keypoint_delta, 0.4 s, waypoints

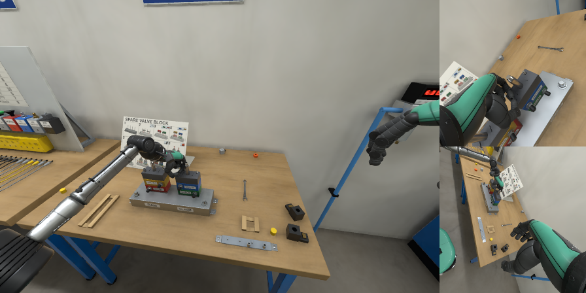R 301 155 190, 0 100 -1, -60 1 80, 62, tips 15 8 124, 21 85 125, 4 85 125, -13 85 122, -28 88 109. L -172 437 490, 0 100 0, -55 0 -84, 0, tips 20 -36 106, 19 -57 109, 7 -45 63, -10 -43 56, -22 -42 51. Base. Camera 599, 0 52 85, 100 -1 0

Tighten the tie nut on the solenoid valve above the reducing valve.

R500500499503500497497500504t500500500i500500500m500500500r500500500 L500500499497499496503499504t500503500i500496500m500500500r500500500l500500500 B500500500
